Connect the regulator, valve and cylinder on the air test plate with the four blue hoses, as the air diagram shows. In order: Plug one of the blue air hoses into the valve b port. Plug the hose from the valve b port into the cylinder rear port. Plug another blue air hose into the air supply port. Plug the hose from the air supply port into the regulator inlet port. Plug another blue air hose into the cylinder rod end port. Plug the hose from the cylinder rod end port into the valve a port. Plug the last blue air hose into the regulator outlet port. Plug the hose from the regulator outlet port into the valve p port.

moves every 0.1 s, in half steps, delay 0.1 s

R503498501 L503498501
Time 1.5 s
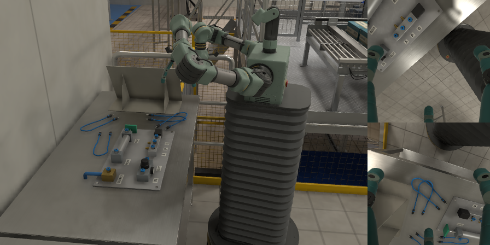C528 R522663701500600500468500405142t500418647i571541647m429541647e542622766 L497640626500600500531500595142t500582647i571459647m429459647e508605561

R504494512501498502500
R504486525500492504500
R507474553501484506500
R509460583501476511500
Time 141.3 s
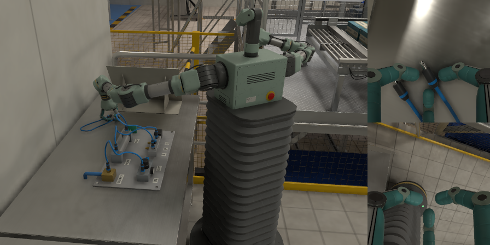C528 R609680764506599516594500467022t500481632i517510633m484510633e672642741 L403727696516597517573500432032t500524632i521488633m480488631e438662632

Li496502500
L504506500t500497501i496503500m502502502
Lt500497501i496503500m502501502
L504506498t500497500i496503500m502501502
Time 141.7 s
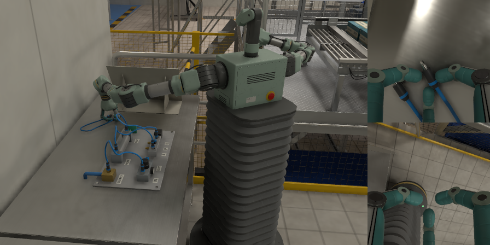C528 R609680763506599516594500467022t500481632i517510633m484510633e672642741 L403727697516597517573500432023t500520632i517490633m484490630e438663632

Lt500499500i495502500m502501502
L504506500501500497500t500501499i499500499m502502502
Lt500498499i497502498m500501501
Lt500493496i493505494m504503497
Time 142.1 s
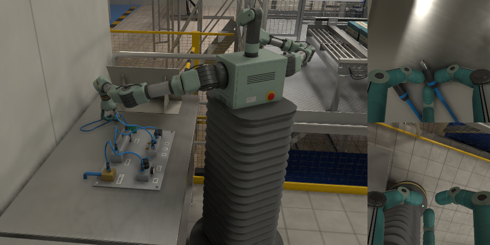C528 R609680763506599516594500467022t500481632i517510633m484510633e672642741 L402727697515597518573501432016t500518633i513492633m488492631e438663632

Lt500489494i488508491m508506494
L506504499t500489493i488508490m509506493
Lt500489494i489509491m509507494
Lm509507494
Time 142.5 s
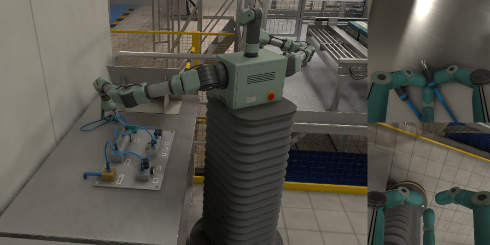C528 R609680763506599516594500467022t500481632i517510633m484510633e672642741 L403727697516597518573501432010t500516631i508492630m490492629e438663632

hold
hold
L504494498t500487492i490511489m511509491
R503496496 L506482499t500480486i483515480m519514482
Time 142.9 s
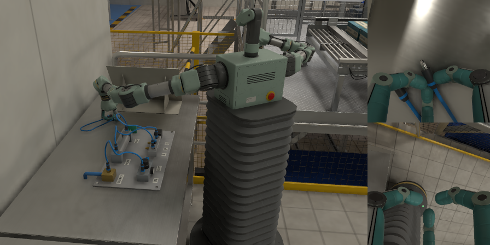C528 R609680763506599516594500467022t500481632i517510633m484510633e672642741 L403727697516597518573501432009t500516632i505492630m491492629e438663632

L508464498501508502500t500477483i480517475m522515477
R504496495 L511448499503520505500t500480486i483516479m519514481
R505496493 L519442497505542513500t500483489i485514484m516513485
R505494493 L529446499506560520500
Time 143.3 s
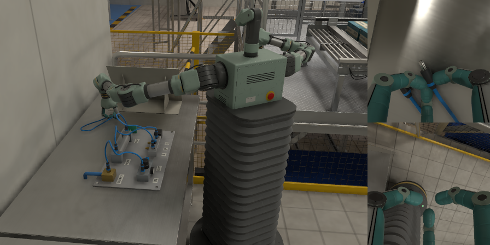C528 R609680763506599516594500467022t500481632i517510633m484510633e673641741 L403723697516597517570501429008t500514631i504492630m492492629e438661630

R505494493 L536454499506578524500
R506494495 L540460499506588524500
R508494494 L541464501504594525500
R507492492 L543464500502596526500
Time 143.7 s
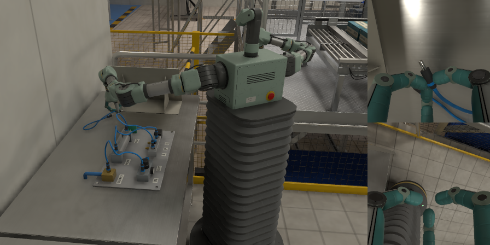C528 R610679762506599516594500467022t500481632i517510633m484510633e673641741 L408715697510598516539510409008t500515631i504492630m492492630e436659625

R506492490 L543464500500596527500
R506492490 L543464500498596526500
R509492491 L545464499497594524500
R509492491 L549466499494590523500
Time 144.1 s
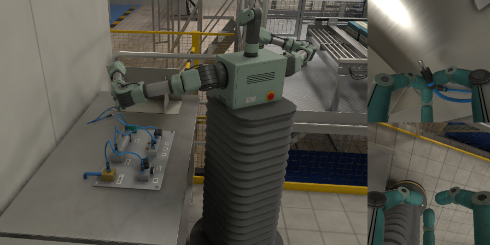C528 R611678761506599516594500467022t500481632i517510633m484510633e674640740 L416709697502599513472512405008t500515631i504492630m492492630e436657622

R509492491 L562468497494576519500
R506490490 L580474497494558514500
R506490490 L601478495497536508500
R506490490 L619484495497518504500
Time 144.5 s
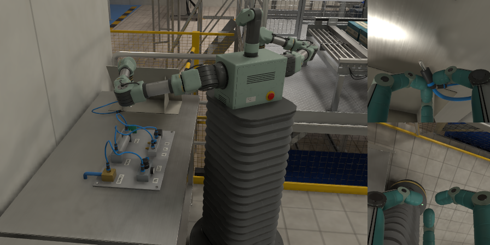C528 R612677760506599516594500467022t500481632i517510633m484510633e675639739 L426703697494599510429503429008t500515631i504492630m492492630e436656621

R509492491 L630486494t500481487i484515481m518514482
R509492491 L634486493499502498500t500479485i482517477m521515479
R509492491e505488497 L637486494t500477483i480518474m523517476
R506490490 L637486494t500476482i479519472m524517474
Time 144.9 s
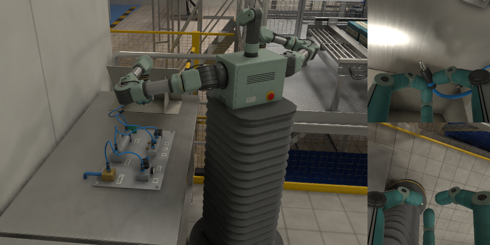C528 R613676758506598516594500467022t500481632i517510633m484510633e676638739 L445701696493599510424501435007t500514631i504492630m492492630e435655623

R506490490 L636486493
R506492490 L636488493i478519471m524518473e512500579
R508492489 L636488493
R506492490 L636488493
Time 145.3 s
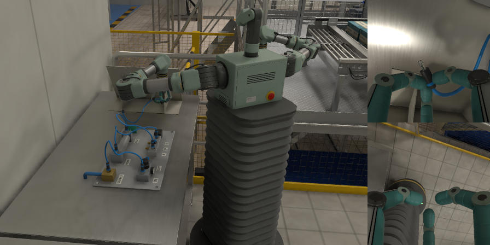C528 R614675757506599516594500467022t500481632i517510633m484510633e678636738 L472699696493599510423501436007t500514632i504491631m492491630e436654633

R507492492 L631486497
R507492492 L627486506
R506492490 L618488527e555480632
R504492491 L605488551e567488630
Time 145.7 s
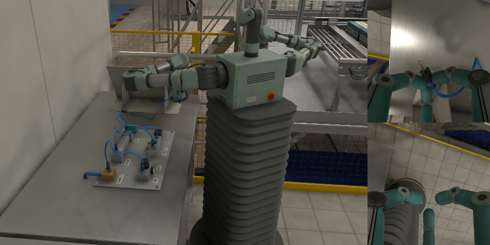C528 R615674756506599516594500467022t500481632i517510633m484510633e679635737 L496697696494599510423502436007t500514632i504491631m492491631e441650653

R503494492 L592490576500500500500t500478484i481518476m521516477e573498620
R502494495 L580492594t500482488i484516482m518514483e579500608
R502494495 L571492598i484516481e577504593
R501494493 L561494592t500479485i482517477m520516479
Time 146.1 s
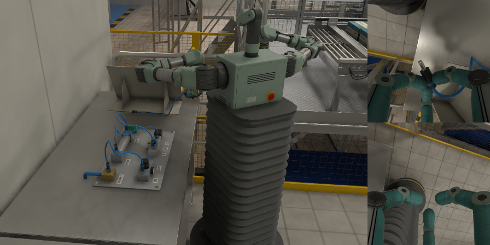C528 R616673755506599516594500467022t500481632i517510633m484510633e679634737 L514696708493599510423501436007t500514632i504491631m492491631e454648675

R501494493 L548494570t500477482i480518473m522517475
R501494493 L531494547t500475480i478519470m524518472
L516496521
L504496507t500478484i481518476m522516477
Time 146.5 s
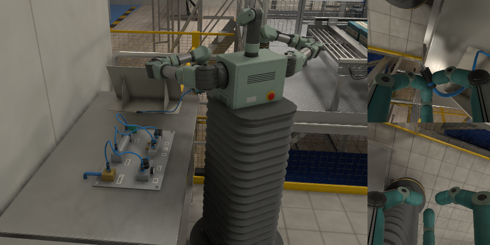C528 R616673754506599516594500467022t500481632i517510633m484510633e680634736 L523695722493599509423501436007t500514632i504491631m492491631e464648687

Lt500482487i484516481m518515482
hold
hold
hold
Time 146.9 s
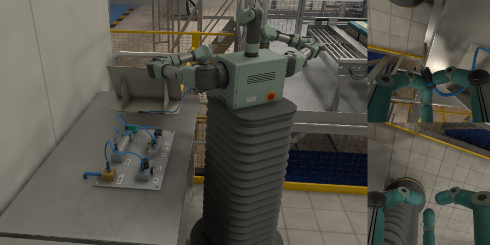C528 R616673754506599516594500467022t500481632i517510633m484510633e680634736 L524695723494599510423501436007t500514632i504491631m492491631e465648687

hold
L498498496
R497496495 L497498495
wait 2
L498498496
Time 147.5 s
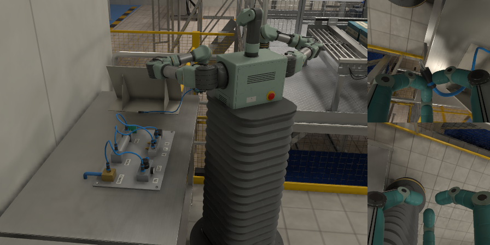C528 R616673754506599516594500467022t500481632i517510633m484510633e680634736 L524695723494599510423501436007t500514632i504491631m492491631e465648687

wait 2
B500500502
B498498508
B495496518
B492495528
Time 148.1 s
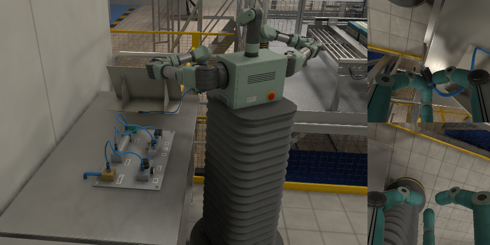C528 R615673755505599516595500468022t500481632i517510633m484510633e679634737 L522695722494599510424501435007t500514632i504491631m492491631e465648686

R502496495 B490493537
B489491545
B487490553
B485488561
